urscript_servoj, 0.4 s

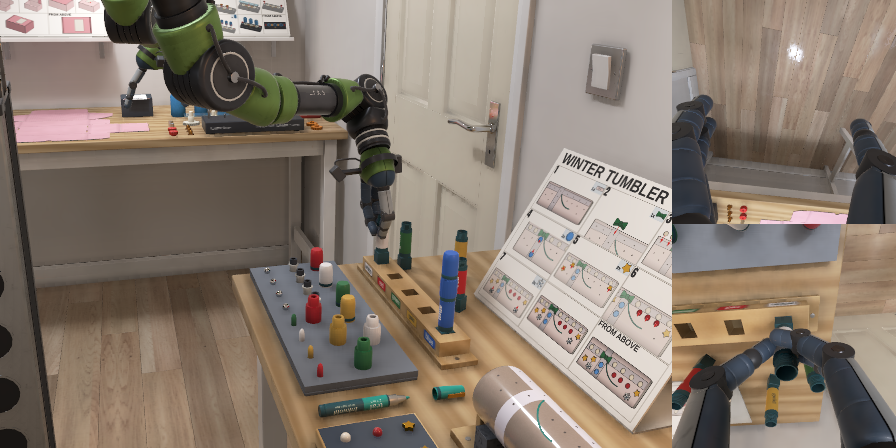R joints -26 19 65 -36 -99 -61, 540 -73 87, 8 1 -100, 5 100 1, 4, tips 0 -15 145, 12 -4 142, -12 16 145. L joints 65 31 64 -38 -110 -74, 253 741 198, 0 0 -100, -100 0 0, 126, tips 0 75 145, 12 -74 147, -12 -74 147. Torso joints 802. Base. Camera 22 -1178 519, 34 88 -33, 93 -36 2
servoj([-0.4515, 0.3266, 1.1382, -0.6359, -1.7358, -1.0577]) # right
rq_move(246) # right
set_thumb([0.000, -0.015, 0.145]) # right
set_index([0.012, -0.004, 0.142]) # right
set_middle([-0.012, 0.016, 0.145]) # right
servoj([1.1341, 0.5480, 1.1200, -0.6693, -1.9233, -1.2899]) # left
rq_move(0) # left
set_thumb([0.000, 0.075, 0.145]) # left
set_index([0.012, -0.074, 0.147]) # left
set_middle([-0.012, -0.074, 0.147]) # left
set_torso([0.802])
set_base([0.000, 0.000, 0.0000])

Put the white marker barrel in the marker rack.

servoj([-0.4512, 0.3341, 1.0982, -0.6331, -1.7092, -1.0384]) # right
rq_move(255) # right
set_thumb([0.000, -0.005, 0.140]) # right
set_index([0.012, -0.005, 0.141]) # right
set_middle([-0.012, -0.001, 0.138]) # right
